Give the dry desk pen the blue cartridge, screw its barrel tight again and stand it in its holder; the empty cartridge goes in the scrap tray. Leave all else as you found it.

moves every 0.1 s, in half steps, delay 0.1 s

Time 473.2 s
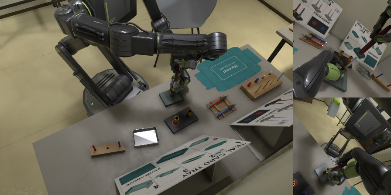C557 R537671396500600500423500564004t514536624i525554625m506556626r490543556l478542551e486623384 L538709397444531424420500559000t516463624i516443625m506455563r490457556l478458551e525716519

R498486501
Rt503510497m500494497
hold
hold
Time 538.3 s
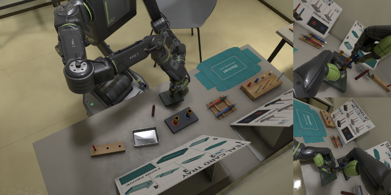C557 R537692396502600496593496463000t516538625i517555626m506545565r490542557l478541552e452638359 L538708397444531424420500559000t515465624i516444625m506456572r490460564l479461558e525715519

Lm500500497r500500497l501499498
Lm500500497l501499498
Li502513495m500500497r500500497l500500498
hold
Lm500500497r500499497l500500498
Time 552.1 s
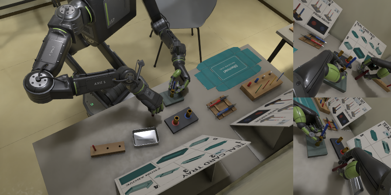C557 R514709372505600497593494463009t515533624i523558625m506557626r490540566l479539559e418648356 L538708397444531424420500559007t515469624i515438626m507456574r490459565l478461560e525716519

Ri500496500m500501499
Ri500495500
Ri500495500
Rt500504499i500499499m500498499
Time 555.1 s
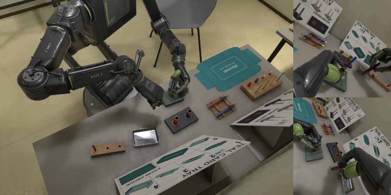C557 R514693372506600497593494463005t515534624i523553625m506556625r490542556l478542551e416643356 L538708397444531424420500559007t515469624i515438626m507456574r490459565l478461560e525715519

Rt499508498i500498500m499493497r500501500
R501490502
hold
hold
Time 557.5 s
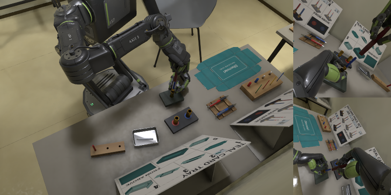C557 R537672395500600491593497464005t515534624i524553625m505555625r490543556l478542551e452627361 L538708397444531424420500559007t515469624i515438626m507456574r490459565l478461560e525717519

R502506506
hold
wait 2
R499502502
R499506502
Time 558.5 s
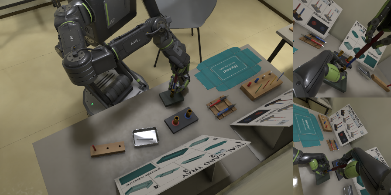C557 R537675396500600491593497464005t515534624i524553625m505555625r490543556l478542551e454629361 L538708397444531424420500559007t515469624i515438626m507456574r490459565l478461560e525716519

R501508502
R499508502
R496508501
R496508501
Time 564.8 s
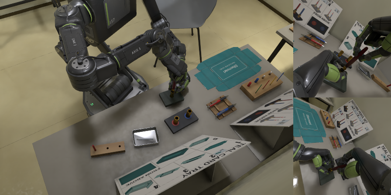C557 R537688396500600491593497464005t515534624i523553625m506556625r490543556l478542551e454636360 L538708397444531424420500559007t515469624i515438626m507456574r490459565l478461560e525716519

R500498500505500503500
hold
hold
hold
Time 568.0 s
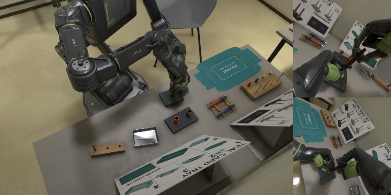C557 R537689396499600494593499464005t515534624i523553625m506556625r490543556l478542551e454637360 L538708397444531424420500559000t515464624i516444626m507456568r491459560l479461555e525716519

Lt502489496m500500497r500499497l500499498
hold
Lm500500497r500499498l500499499
hold
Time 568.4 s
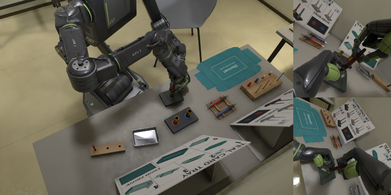C557 R537689396499600494593499464005t515534624i524553625m506555625r490543556l478542551e454637360 L538708397444531424420500559000t515464624i516444626m507456565r490459557l479460552e525716519

hold
R499500502500504500500 Lm500499499r500499499l500499499
R499500502500508500500
R499500502500512500500
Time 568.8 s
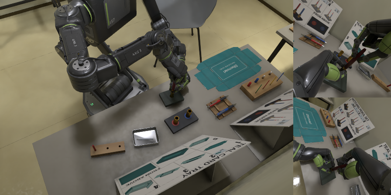C557 R537690396499600494592499462005t514534624i524553625m506555624r490543556l478542551e454637360 L538708397444531424420500559000t515464624i516444626m507455562r490458556l478459551e525716519

R499500502500516500500
R501500502500522500500
R501498502499526498500t500511497m500493497
R498500501498530499500t501512497
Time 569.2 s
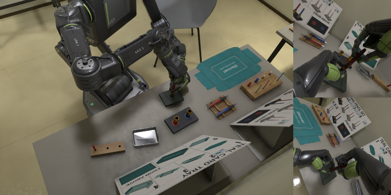C557 R537690397498600494586499449005t514534624i524553625m506555624r490543556l478542551e457637361 L538708397444531424420500559000t515464624i516444626m507455562r490458556l478459551e525716519

R498500501498534501500t501513496i499497499
R500500500500536500500t501511497i499498500e531494516
R499500502499536498500t501512496i499497499m499492496
R499500502499536498500
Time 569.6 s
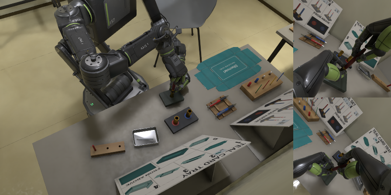C557 R537690396498600494570498429005t514534624i523553625m507556625r490543556l478542551e463636364 L538708397444531424420500559000t515464624i516444626m507455562r490458556l478459551e525717519

R498500501500536500500
R498500501500536500500
R499500502500536500500
R499500502500534500500e528488519
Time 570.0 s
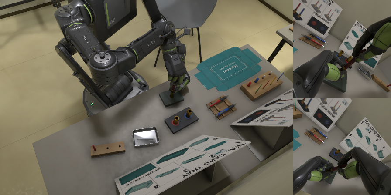C557 R537690396497600495548497412004t514535624i523552625m506556625r490543556l478542551e470637368 L538708397444531424420500559000t515464624i516444626m507455562r490458556l478459551e525717519

R499500502499534498500e527474522
R498500501499536498500e525472522
R498500501500536500500t501511496i500498499e523476523
R500498500500536500500t501512496e523476523
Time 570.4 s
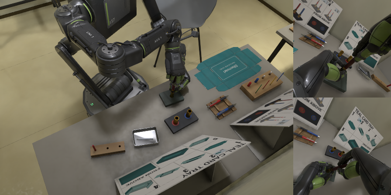C557 R537690396497600496522497403004t514535624i523552625m506556625r490543556l478542551e475633372 L538708397444531424420500559000t515464624i516444626m507455562r490458556l478459551e525716519

R500498500501536498500t501510497e521476523
R500500500501536498500t501511496e518476522
R498500501499536498500t500508498i499499500m500494498e518480522
R498500501499534498500t500510497i499498500m499493497e518480522
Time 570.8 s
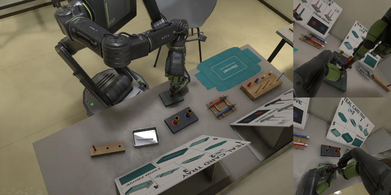C557 R537690396497600497495497400004t515534624i524553625m506555624r490543556l478542551e480627377 L538708397444531424420500559000t515464624i516444626m507455562r490458556l478459551e525716519

R498500501501534498500t500509497m499494497e516480522
R498500501502536499500t501511497i499497499m499493497e515482523
R496500501502536499500t501512497e515484523
R496500501501534498500t501512496m500492496e512484522
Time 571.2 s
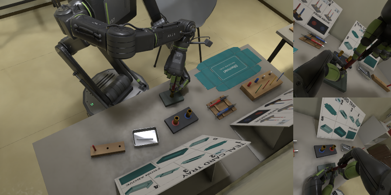C557 R537690396498600498468498405004t515535624i523552625m506555624r490543556l478542551e483623382 L538708397444531424420500559000t515464624i516444626m507455562r490458556l478459551e525716519

R498500501501534498500e512486522 Lt503488497r499499500
R500500500501532498500
R501500502501528498500
R498500501502522499500e508502506
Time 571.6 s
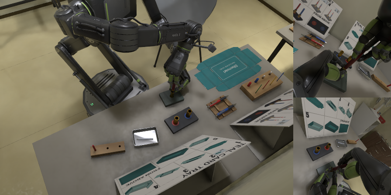C557 R537690396499600499445499416004t515535624i523553625m506555624r490543556l478542551e486620386 L538708397444531424420500559000t515464624i516444626m507455562r490457556l478459551e525717519

R498500501502518499500
R499500502499514498500e505492509
R499502502500510500500t500511497m500493497
R498500501502504499500t500512497m500492497
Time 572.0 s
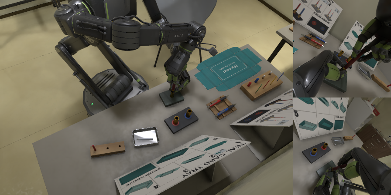C557 R537690396500600500435500424004t515535624i523553625m506555624r490543556l478542551e487620388 L538708397444531424420500559000t515464624i516444626m507455562r490457556l478459551e525716519

hold
Rt500512496
hold
R498498501500500500500
hold
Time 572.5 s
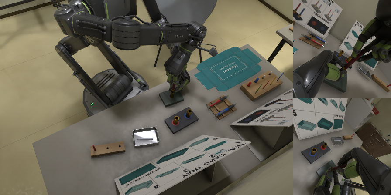C557 R537690396500600500434500425004t515535624i523553625m506556625r490543556l478542551e487620388 L538708397444531424420500559000t515464624i516444626m507455562r490457556l478459551e525716519

hold
hold
Rt500510497m499493496 Lt503490497i501510497
Rt500504499i500499500m500497499 Lt501496499i500504499
Rt500499500i500501500m500501500 Lt500501500i500499500
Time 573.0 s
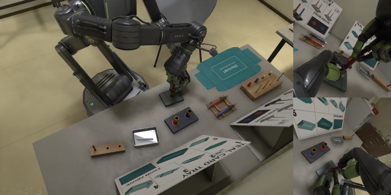C557 R537690396500600500433500425004t515535624i523553625m506556625r490543556l478542551e487620388 L538708397444531424420500559000t515464624i516444626m507455562r490457556l478459551e525716519

Rt500497500i500503500m500503500 Lt500503500i500498500
Rt500496500i500505500m500505500 Lt500505500i500496500
Rt500490500i500514500m500512500r500498503l500498503
Rt500493500i500513500r500497504l500499503 Lt500502500i499496500m500500501r500500501l500500501
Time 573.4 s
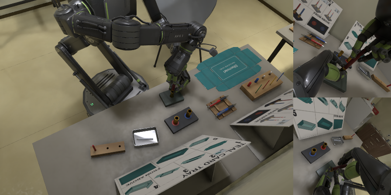C557 R537690396500600500434500425010t515532624i523556625m506559625r490543556l478542551e487620388 L538708397444531424420500559004t515467624i516441626m507455562r490457556l478459551e525716519

Rt500497500i500509500m500506500r500498506l501498506 Lm500501505r500502503l500500503
Rr500500504l501499504 Lm500503506r501503504l500501503
Rr500500503l500500503 Li500500499m500501505r500502506l501502505
Rr500500502l500500502 Lm500502504r500501504l500501503
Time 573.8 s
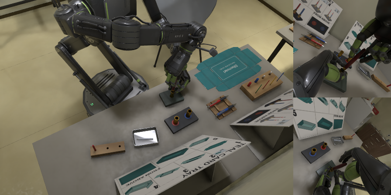C557 R537690396500600500434500425027t515526624i523568625m506568625r490540562l479540556e487620388 L538708397444531424420500559008t515469624i515437626m507456566r490459559l478459553e525716519

R498498501500486500500r500500502 Lm500501504l500500503
R498500501500466500500r500500502 Lr500500502l500500502
R498500501499446498500r500500502l500500501 Lm499500502r500500502
R499498502499428498500 Lm499499502r500500502
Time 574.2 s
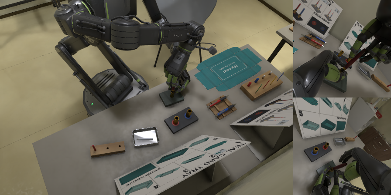C557 R537690396500600500443500418027t515526624i523568625m506568625r490541564l478540558e486619387 L538708397444531424420500559006t515469624i515438625m507458571r490460563l478460557e525716519

R498496501500420500500l501499501e464474474 Lr500500502l501500501
R498496501500418500500
R498498501500418500500 Lm500499502
R498498501500418500500e448488460 Ll500501501
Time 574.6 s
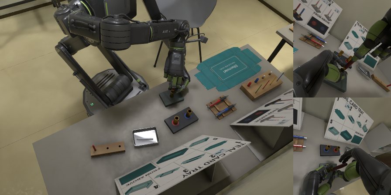C557 R537690396500600500498500400027t515526624i523568625m506568625r490540566l479539559e479614381 L538708397444531424420500559007t515469624i515437625m506457573r490460566l479460559e525716519

R498498501500418500500
R500496500500420500500
R498498501502418499500e435506458
R498500501502418499500
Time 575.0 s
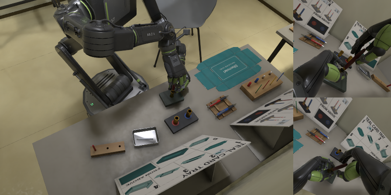C557 R537690396499600500557500418027t515526624i523568625m506568625r490540566l479539559e467613372 L538708397444531424420500559007t515469624i515437625m506457574r490460566l479461560e525716519

R498498501499418498500
R500498500499420498500e442514470
R500498500502424499500
R500498500502428501500
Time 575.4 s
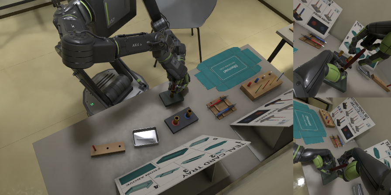C557 R537690396500600499595500468027t515526624i523568625m506568625r490540566l479539559e453616365 L538708397444531424420500559007t515469624i515437625m506457574r490460566l479461560e525716519

R500498500500432500500
R500496500499436498500
R500496500502436499500
R500498500500434500500
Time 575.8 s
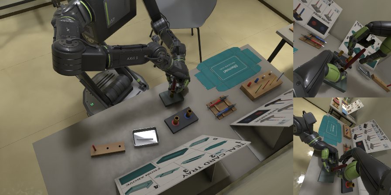C557 R537690396500600500598501519027t515526624i523568625m506568625r490540566l479539559e447619361 L538708397444531424420500559007t515469624i515437625m506457574r490460566l479461560e525716519

R498498501500432500500
R499498502500428500500
R499498504500422500500
R499500504500418500500
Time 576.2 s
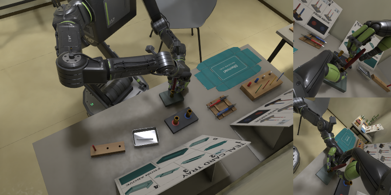C557 R537690396499600500576501565027t515526624i523568625m506568625r490540566l479539559e449631359 L538708397444531424420500559007t515469624i515437625m506457574r490460566l479461560e525716519

R501498502500418500500e562528521
R501498502499418498500
R501498502499416498500
R499498502498416501500e576506542
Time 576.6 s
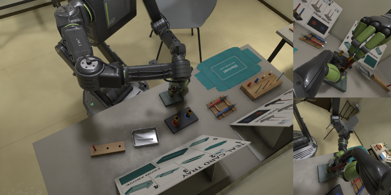C557 R537690396500600500523500597027t515526624i523568625m506568625r490540566l479539559e461638363 L538708397444531424420500559007t515469624i515437625m506457574r490460566l479461560e525716519

R499498502498418501500
R499498502498418501500
R499500502498418501500e567496555
R499498502498426501500
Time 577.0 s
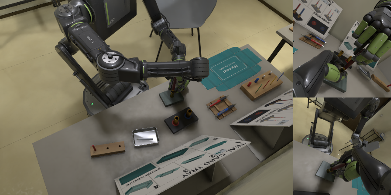C557 R537690396500600501461500592027t515526624i523568625m506568625r490540566l479539559e477640372 L538708397444531424420500559007t515469624i515437625m506457574r490460566l479461560e525716519

R498498501496442501500
R498498499496462501500
R498500499498482501500
hold
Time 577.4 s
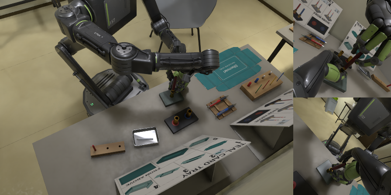C557 R537690396500600500425500567027t515526624i523568625m506568625r490540566l479539559e485639380 L538708397444531424420500559007t515469624i515437625m506457574r490460566l479461560e525717519

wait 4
L498498501
hold
hold
Rt500505500i500495500m500496500 L498498501t500495500i500504500
hold
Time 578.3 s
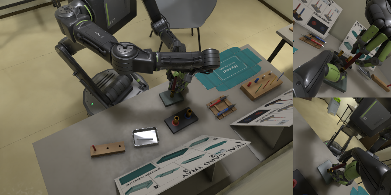C557 R537690396500600500424500565027t515526624i524568625m506568625r490540566l479539559e486639381 L538708397444531424420500559007t515469624i515438625m506457574r490460566l479461560e525717519

Ri500495500m500496500 Lt500495500i500504500
Rt500504500i500495500m500496500 Lt500495500i500504500
Rt500504500i500495500m500496500 Lt500499500i500501500
Rt500504500i500495500m500496500 Lt501495498i501504498m500500499r500500499l500500499
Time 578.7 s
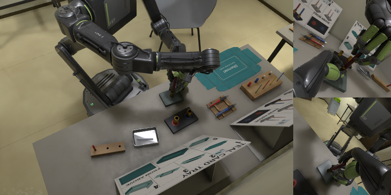C557 R537690396500600500424500565015t515532624i524561626m506562625r490540566l479539559e486639381 L538708397444531424420500559001t515464625i516441626m506457574r490460566l479461560e525717519

Rt500504500i500495500m500496500 Lt501491497i502509497m500500497r500500497l501500497
Rt500502500i500498500m500496500 Lt501489496i502510496
Rt500499500i500500499m500496501 Lm500500497r500500497l501499497
Ri500500499m500496500 Lt500489497i501510497m500500497r500500497l501500497
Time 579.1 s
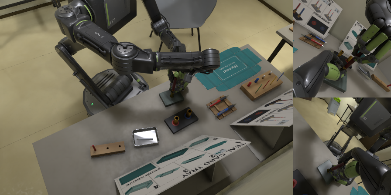C557 R537690396500600500424500565008t515534625i524558626m506557625r490540566l479539559e486639381 L537708397444531424420500559000t515463624i516442625m506456572r490460563l479461557e525717519

Rm500495500 Li501510497m500500497l500500498
Rt501503499m500499499 Lm500500497r500500497l500500498
Rt501508498i499497499m500499499r500500499l500500499 Lt501489496i502511496m500500497r500499497l500500498
Rt501512497i499495499m500497498r500500497l500500498 Lm500500497l500499498
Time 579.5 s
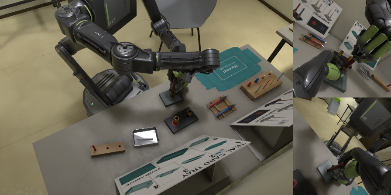C557 R537690396500600500424500565007t515534624i524559625m506553625r490540566l479539559e486639381 L538708397444531424420500559000t515463624i516442625m506456568r490460560l479461554e525717519

Rt501512496i499493498m500496498l500500497 Lm500500497r500499498l500499498
Rt502510497r500500497
Ri498491497m500498499r500500497l501501497 Lm500500497r500499498l500499499
Rr500500497
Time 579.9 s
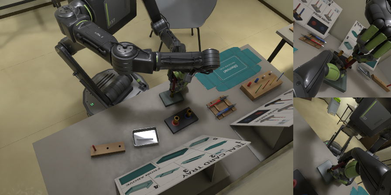C557 R537690396500600500424500565001t514538623i525559626m506550623r490540562l479539556e486639381 L537708397444531424420500559000t515463624i516443625m506456565r490459558l479460552e525717519

Rr500500497l501501498
Ri498491497r500500497l500500498 Lm500499499r499499499l500499499
hold
Rr500501498l500500498
hold
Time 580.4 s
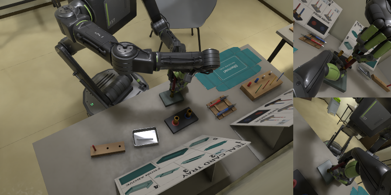C557 R537690396500600500424500565001t514538624i524559626m506549623r490540558l479540553e486639381 L537708397444531424420500559000t515463624i516443625m506455563r490458556l478458551e525717519

hold
Ri498490497r499501499l500501499
hold
hold
Rr500501499l500501499
hold
hold
R498498499
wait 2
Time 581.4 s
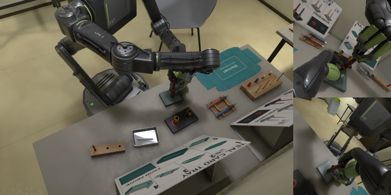C557 R537690396500600500424500565001t514538624i524559626m506549623r490542556l478542550e486639381 L537708397444531424420500559000t515463624i516443625m506455563r489458556l478458551e525717519

hold
Rt502504499i499495498 Lt501494498i501505498
Rt499500500i500499500 Lt500499500i500501500
Rt500498500i500502500m500502500 Lt500502500i500498500
Rt500496500i500504500m500505500 Lt500503500i500497500
Rt501491500i500509499m500514501r500499502l500499501
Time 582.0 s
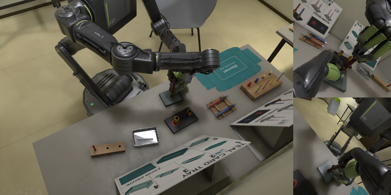C557 R537690396500600500424500565004t513536624i524560626m506549623r490542556l478542550e485639381 L538708397444531424420500559002t515465625i516441625m506455563r489458556l478458551e525717519

Ri500507499m500513502r500497503l501498505 Lt500502500
Rt501495500i500504500m500510502r500498506l500499504 L498498501t500502500i499499500m500501504r500500503l500501503
Rm500505501r500499504l501498504 Lr500501503
Ri500499500m500503501r500500503l500499504 Li499499500m500501508r500502507l501502506
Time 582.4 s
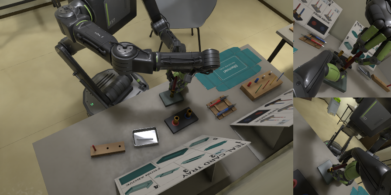C557 R537690396500600500424500565023t514528624i524567625m506563624r490540560l478540554e485639381 L538708397444531424420500559005t515467624i516439625m506455563r490458556l478458551e525717519

Rr500500502l501499504 Lm500500505l501501503
R498498501r500500502 Lm500500504r500500504l500500503
R496498499r500500502 L498498499m500500502r500500502l500500502
R495498497r500500502l500500501 Lm500500502r500500502
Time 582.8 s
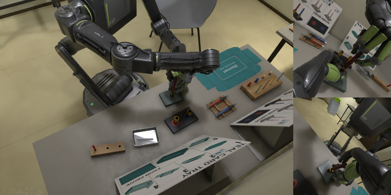C557 R537690396500600500424500565024t514527624i524567625m506566625r490540563l479539558e485639381 L538708397444531424420500559006t515468624i515438625m507456570r490460563l478460556e525717519

Rr500500502 Lm500500502r500500502
Lm500500502l501500501
Lm500500502
hold
Rt501504500i500496500m500495500 Lt500495500i500504500l500501501
